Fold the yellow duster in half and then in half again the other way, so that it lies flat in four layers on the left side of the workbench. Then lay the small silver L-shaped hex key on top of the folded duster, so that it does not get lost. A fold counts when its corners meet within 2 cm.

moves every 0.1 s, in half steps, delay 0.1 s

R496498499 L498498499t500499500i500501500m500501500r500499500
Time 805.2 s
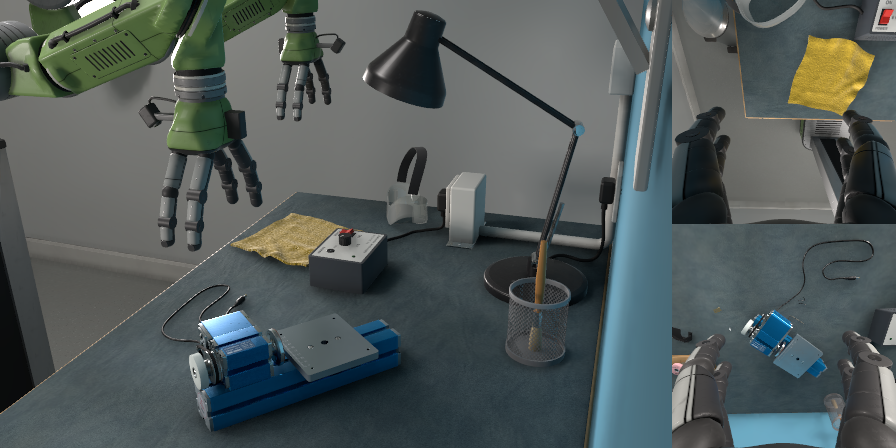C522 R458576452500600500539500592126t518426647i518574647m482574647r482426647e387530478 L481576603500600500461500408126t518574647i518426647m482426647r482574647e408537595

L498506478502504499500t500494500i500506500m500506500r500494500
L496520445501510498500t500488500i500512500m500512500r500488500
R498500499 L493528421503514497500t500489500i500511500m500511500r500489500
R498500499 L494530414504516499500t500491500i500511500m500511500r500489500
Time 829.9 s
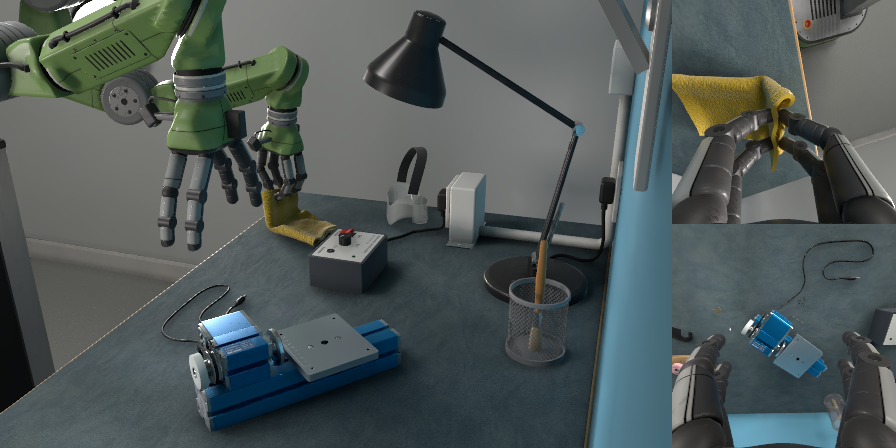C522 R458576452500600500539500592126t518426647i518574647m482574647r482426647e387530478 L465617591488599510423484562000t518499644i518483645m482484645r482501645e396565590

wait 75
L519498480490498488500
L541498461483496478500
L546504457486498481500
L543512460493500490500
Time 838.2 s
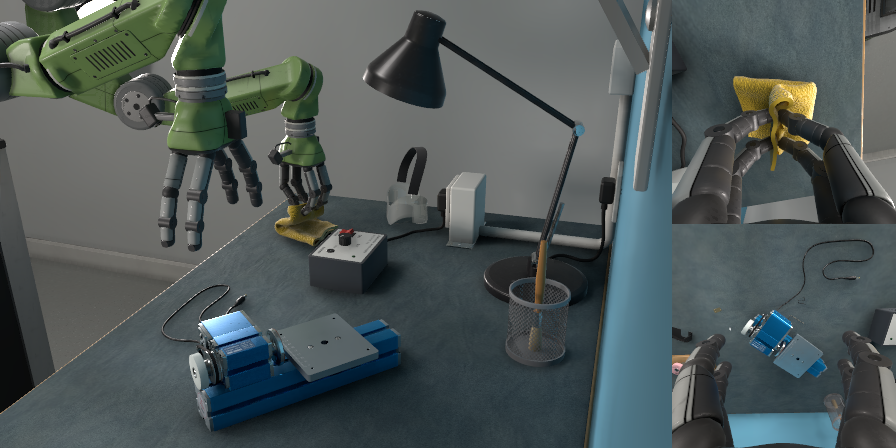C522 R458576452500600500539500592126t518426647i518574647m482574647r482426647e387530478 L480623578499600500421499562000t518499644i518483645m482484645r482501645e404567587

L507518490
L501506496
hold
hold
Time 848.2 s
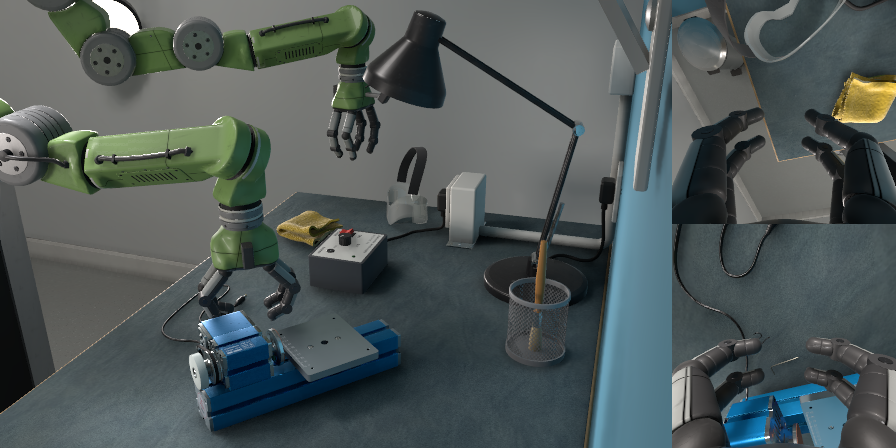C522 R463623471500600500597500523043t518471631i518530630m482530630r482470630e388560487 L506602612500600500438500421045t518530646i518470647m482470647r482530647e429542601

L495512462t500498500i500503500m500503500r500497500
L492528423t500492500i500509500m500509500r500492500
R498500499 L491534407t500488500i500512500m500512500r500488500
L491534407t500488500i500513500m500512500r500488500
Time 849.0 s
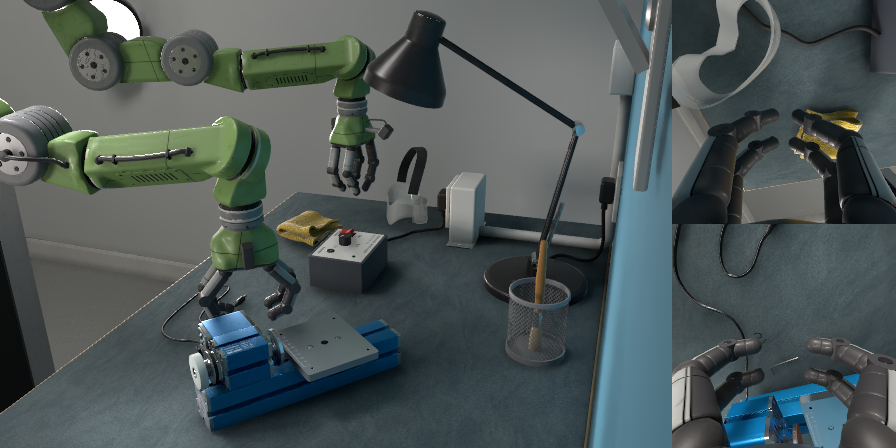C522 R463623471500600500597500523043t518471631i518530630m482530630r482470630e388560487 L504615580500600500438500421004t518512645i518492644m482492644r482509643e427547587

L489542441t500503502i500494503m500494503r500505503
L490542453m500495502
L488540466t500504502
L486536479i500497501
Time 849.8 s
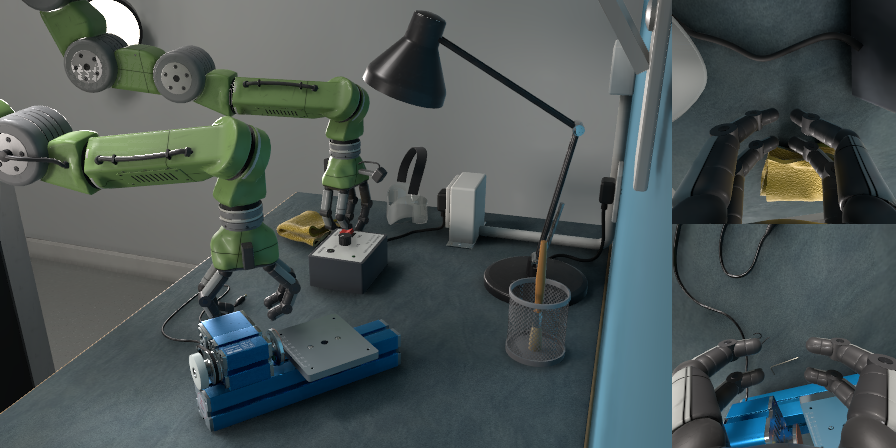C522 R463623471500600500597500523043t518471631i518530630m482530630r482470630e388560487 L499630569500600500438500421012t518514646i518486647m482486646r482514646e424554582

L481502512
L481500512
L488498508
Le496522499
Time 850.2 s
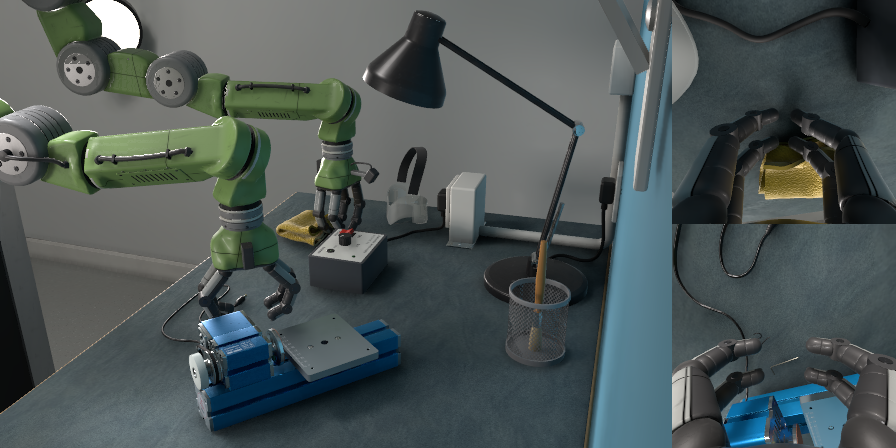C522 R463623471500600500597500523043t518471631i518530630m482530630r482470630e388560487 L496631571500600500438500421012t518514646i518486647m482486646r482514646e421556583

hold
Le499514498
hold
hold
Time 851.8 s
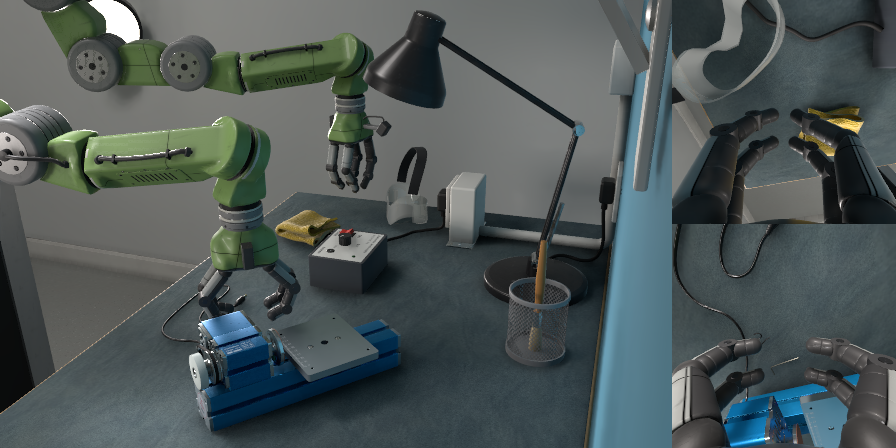C522 R463623471500600500597500523043t518471631i518530630m482530630r482470630e388560487 L504611591500600499438500421012t518514646i518486647m482486646r482514646e426548591

L504462586
L504462584
L504466576
L502478549
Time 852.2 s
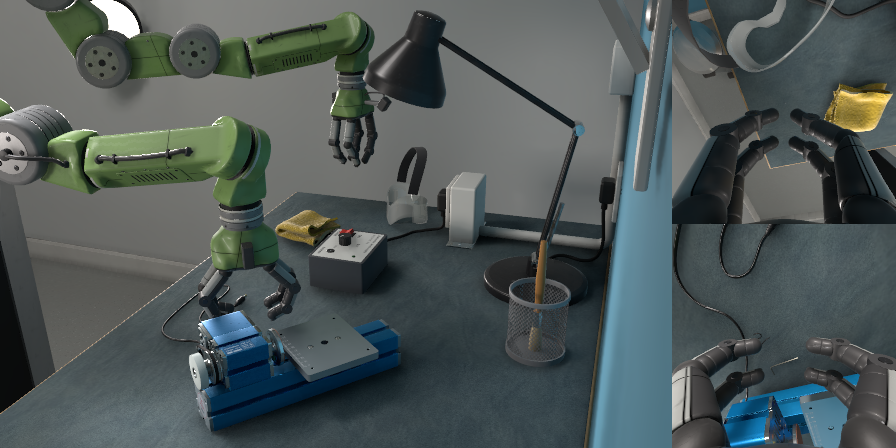C522 R463623471500600500597500523043t518471631i518530630m482530630r482470630e388560487 L505604607500600499438499421012t518514646i518486647m482486646r482514646e428545598

L499488519
hold
hold
hold
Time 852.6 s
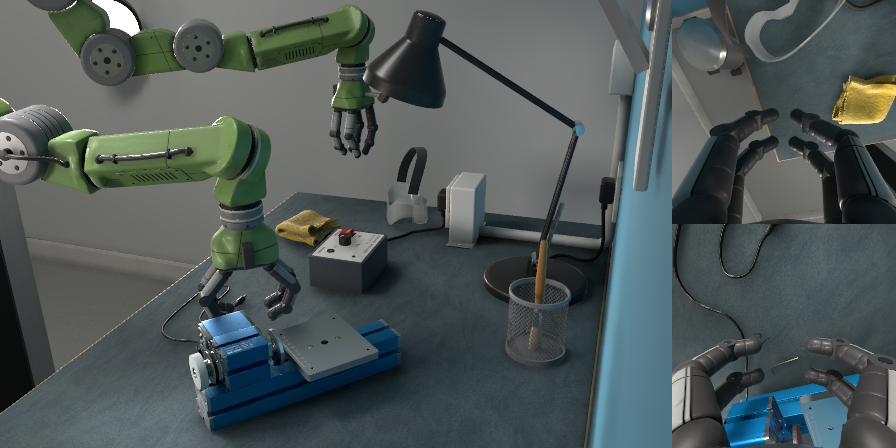C522 R463623471500600500597500523043t518471631i518530630m482530630r482470630e388560487 L506602612500600500438500421012t518514646i518486647m482486646r482514646e429543601

hold
R500516492
R501532483
R503538480500502500500 L498498499
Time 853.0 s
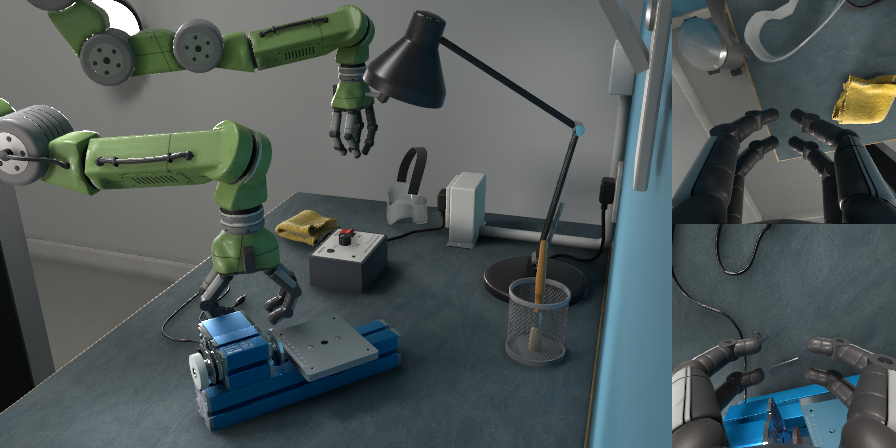C522 R464626470500600500597500523043t518471631i518530630m482530630r482470630e388560487 L506602612500600500438500421012t518514646i518486647m482486646r482514646e429543601

R503534482
R500532485
R501528489
R500522492
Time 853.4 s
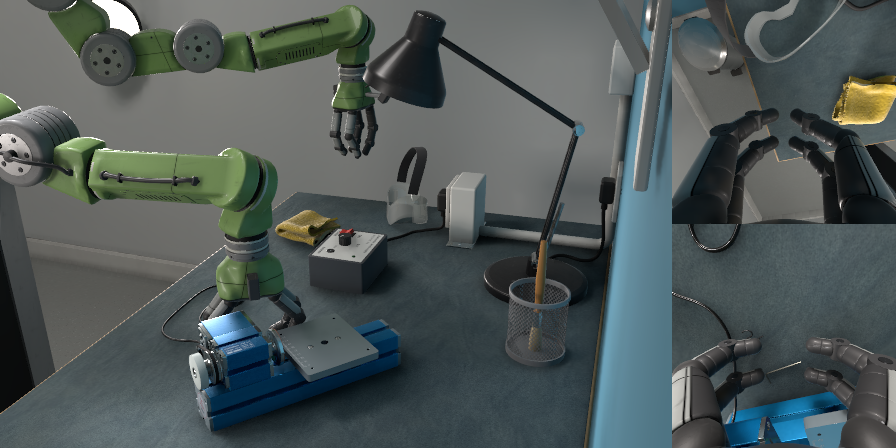C522 R465634466499600500597501522043t518471631i518530630m482530630r482470630e391559485 L506602612500600500438500421012t518514646i518486647m482486646r482514646e429543601

R498516494
R497510497
hold
R496502499
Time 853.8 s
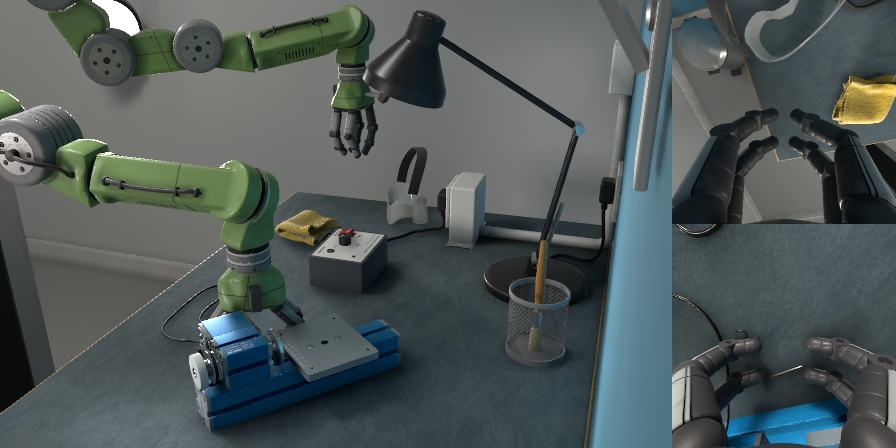C522 R465637465500600500597500522043t518471631i518530630m482530630r482470630e392559484 L506602612500600500438500421012t518514646i518486647m482486646r482514646e429543601

hold
Ri500500501m500500501
Rr500500501
Rt500505500i500498501m500498501r500502501
Rt500506500i500495500m500495500r500505500
Ri500495500m500495500r500505500
Ri500495500m500495500r500505500
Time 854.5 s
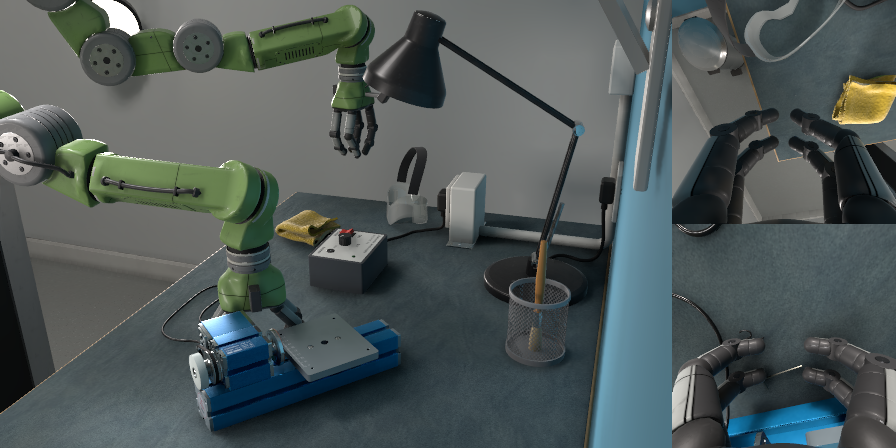C522 R465637465500600500597500522035t518475631i518526630m482526630r482474630e392559484 L506602612500600500438500421012t518514646i518486647m482486646r482514646e429543601

Ri500495500m500495500r500505500
Rt500502500i500495500m500495500r500505500
Rt500502500i500495500m500495500r500505500
Rt500503500i500495500m500495500r500505500
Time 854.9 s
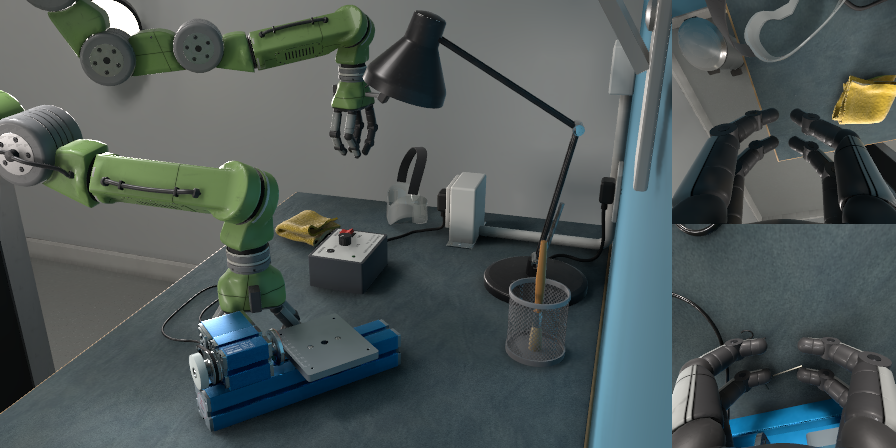C522 R465637465500600500597500522028t518477630i518521630m482521630r482479630e392559484 L506602612500600500438500421012t518514646i518486647m482486646r482514646e429543601

Rt500504500i500496500m500496500r500504500
Ri500496500m500496500r500504500
Rt500504501i500496501m500496501r500504501
Rt500504501i500496501m500496501r500504501
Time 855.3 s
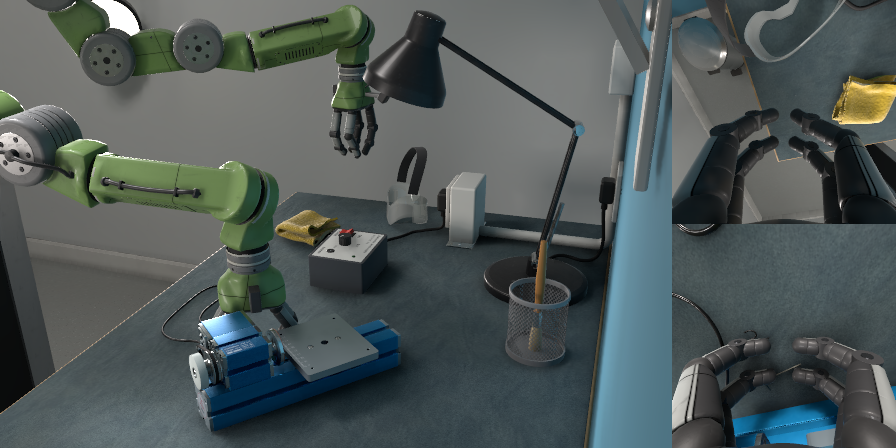C522 R465637465500600500597500523019t518481630i518515630m482515630r482484630e392559484 L506602612500600500438500421012t518514646i518486647m482486646r482514646e429543601

Rt500504500i500495500m500495500r500505500
Rt500505500i500495500m500495500r500505500
Ri500495500m500495500r500505500
Rt500504500i500495500m500495500r500505500
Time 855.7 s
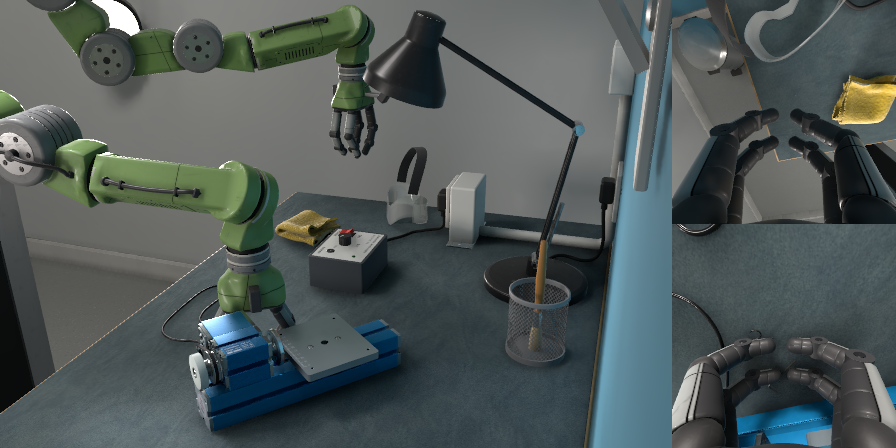C522 R465637465500600500597500523009t518485630i518510630m482510630r482489630e392559484 L506602612500600500438500421012t518514646i518486647m482486646r482514646e429543601

Rt500504500i500495500m500495500r500505500
Rt500504500i500495500m500495500r500505500
Rt500504500i500495500m500495500r500505500
Rt500505500i500495500m500499500r500501500
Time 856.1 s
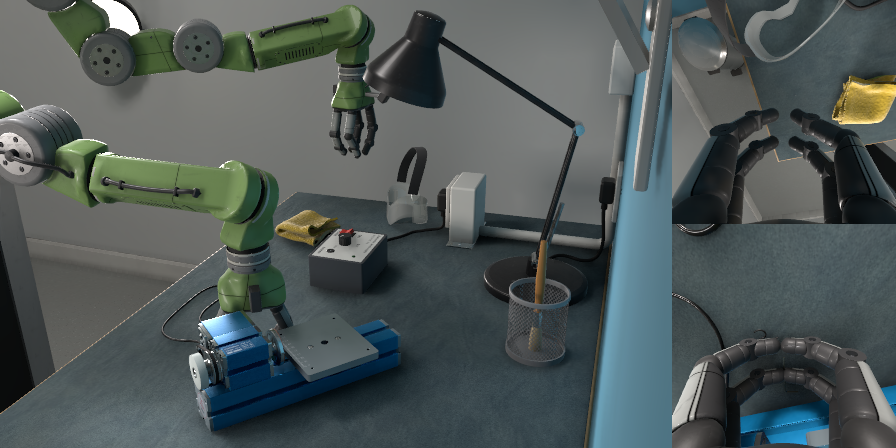C522 R465637465500600500597500523000t518490630i518505631m482506631r482493631e392559484 L506602612500600500438500421012t518514646i518486647m482486646r482514646e429543601

Rt500505500m500500499r500500499
R494494502t500505500m500500499
R493486506t500506499
R494478514t500506499
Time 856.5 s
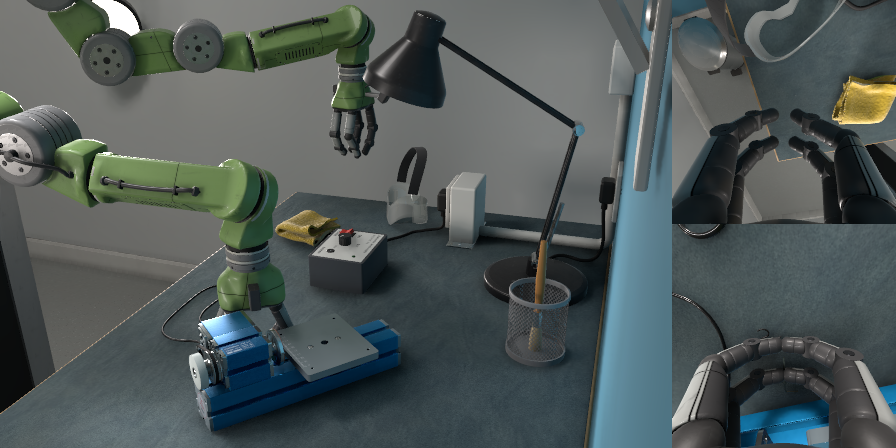C522 R465636465500600500597500522000t518492632i518504633m482506631r482493631e391559484 L506602612500600500438500421012t518514646i518486647m482486646r482514646e429543601

R492474523t500507498
R488470531t500503497i500495496m500498499r500502499
R487466535t500504495i500491494m500495497r500505497
R488460539t500504495i500490494m500494497
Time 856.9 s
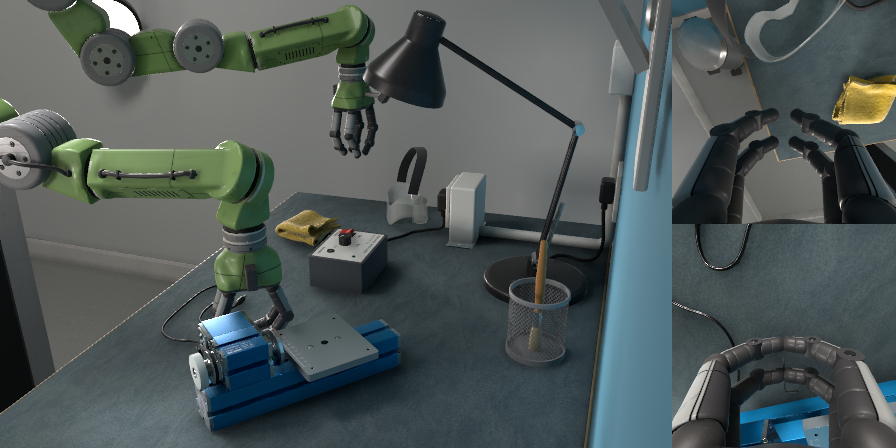C522 R464629472500600500597500522000t518494632i518505632m482506631r482493631e387562488 L506602612500600500438500421012t518514646i518486647m482486646r482514646e429543601

R490460536
R492472523t500504498i500494496m500497498r500503498
R495486510t500503498
Ri500495497
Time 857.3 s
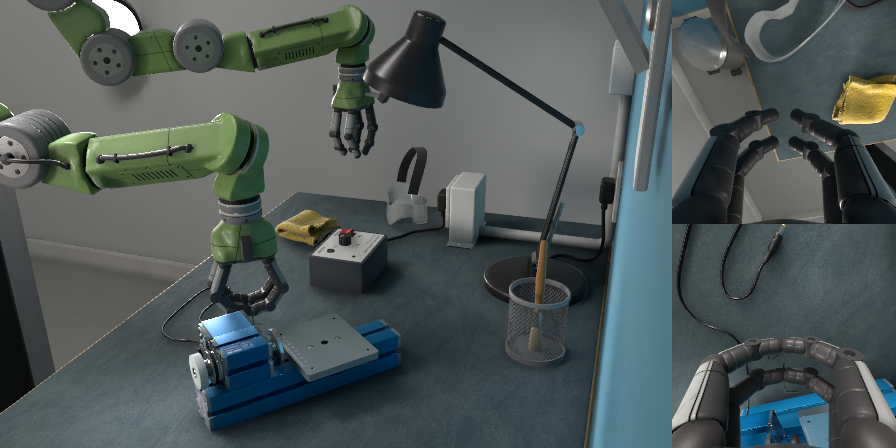C522 R462623477500600500597500522000t518493632i518505632m482506631r482493631e386562490 L506602612500600500438500421012t518514646i518486647m482486646r482514646e429543601

Rt500503498
Rt500503498
Rt500502498i500496497
R497494505
R501474531503496495500
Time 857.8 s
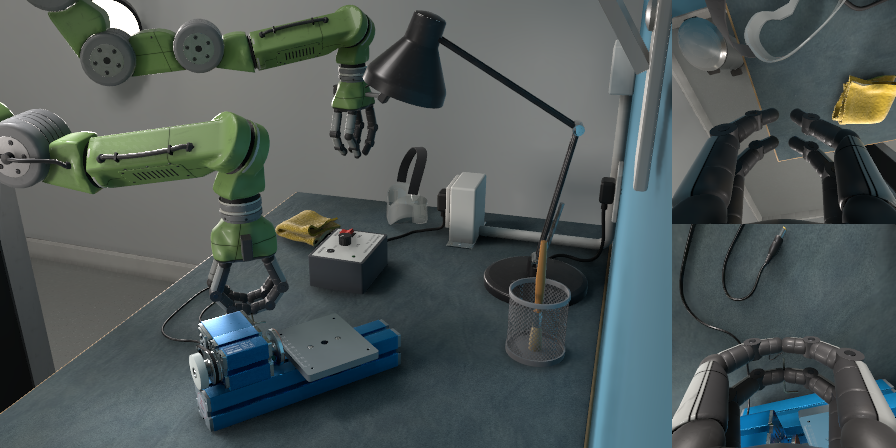C522 R462623477500600500597500522000t518493631i518505632m482506631r482493630e386562491 L506602612500600500438500421012t518514646i518486647m482486646r482514646e429543601

R505452559505490488500t500502498
R505442576504486486500m500498498r500502498
R505448580505486488500
R508458583507486490500i500497497
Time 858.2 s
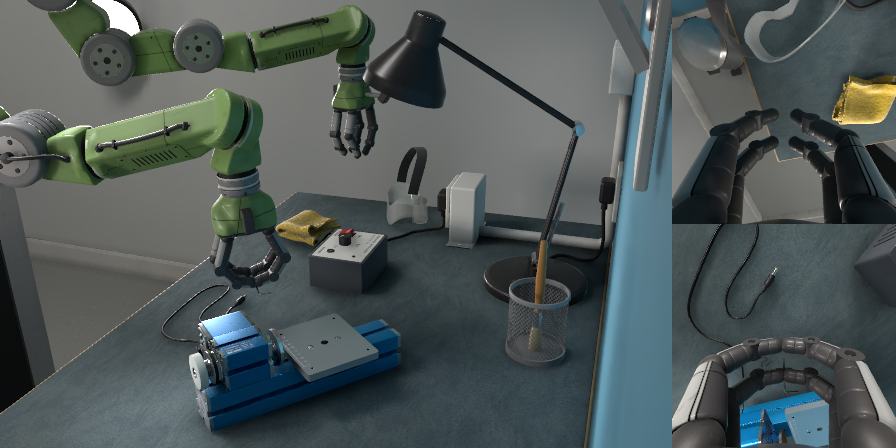C522 R464614491508600503595492530000t518492631i518504631m482506630r482493630e382563496 L506602612500600500438500421012t518514646i518486647m482486646r482514646e429543601

R509470587507486488500r500502499e496496528 L498498499
R509482593507486488500t500502499i500497498
R508490598507486488500t500501499
R508498600509486487500i500497498
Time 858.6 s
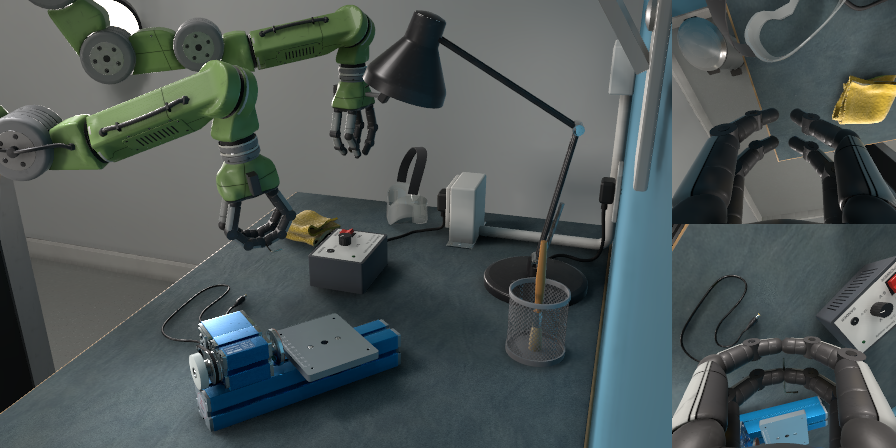C522 R466608508515599508591484538000t518492631i518505631m482506630r482493630e381563501 L506602612500600500438500421012t518514646i518486647m482486646r482514646e429542601

R509504602508486485500
R510504604508486485500
R509504602506484486500
R508508598506484486500
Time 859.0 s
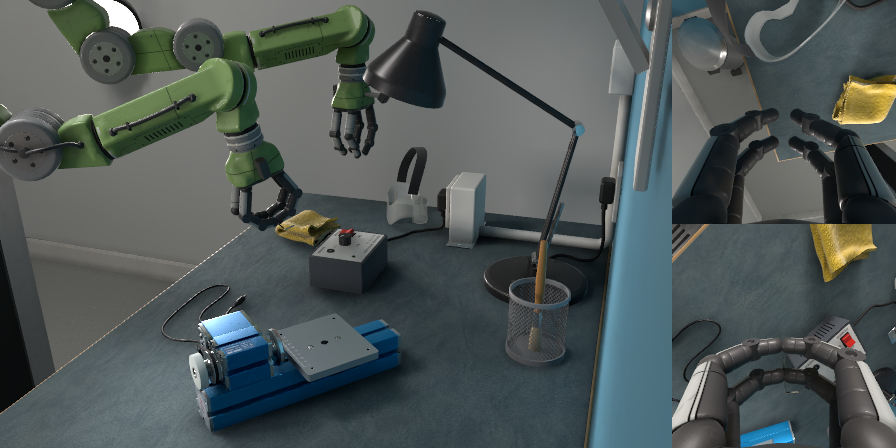C522 R469609533524596515584472547000t518492630i518505630m482506630r482493630e380566511 L506602612500600500438500421012t518514646i518486647m482486646r482514646e429542601

R507512596508486485500
R506518592507490490500
R506520590504494493500
R502526585503496495500
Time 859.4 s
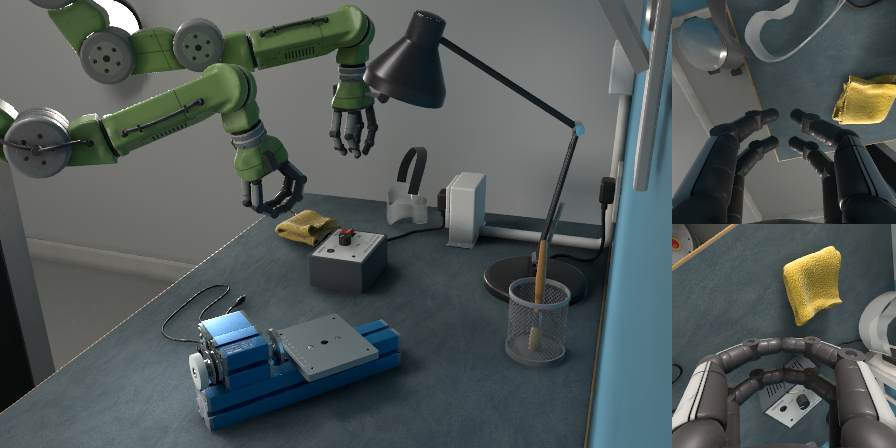C522 R471612552529593521577464553000t518492630i518505630m482506630r482493630e380566516 L506602612500600500438500421012t518514646i518486647m482486646r482514646e429542601

R501530581503496495500
R501532575503496495500
R500532565503496495500t500501499
R501532554i500498499
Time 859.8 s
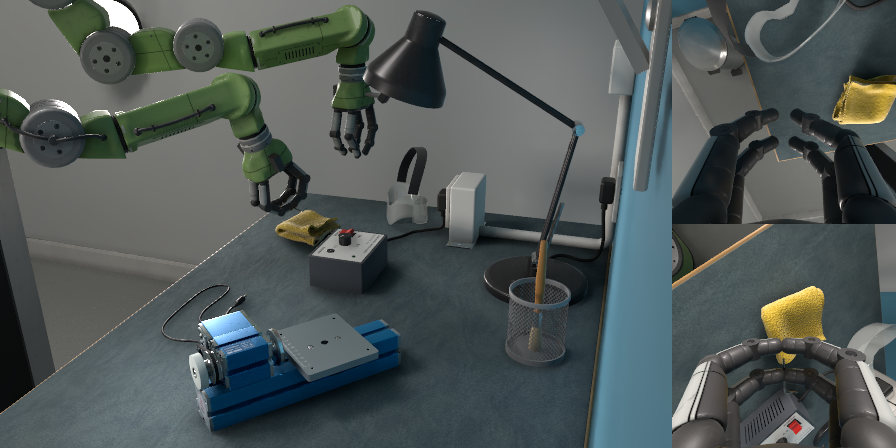C522 R472618570531592523574461555000t518492630i518505630m482506630r482493630e382565524 L506602612500600500438500421012t518514646i518486647m482486646r482514646e429542601

R504532541m500499499
R506530527501500498500r500501499
R507528517i500498498
R507526510
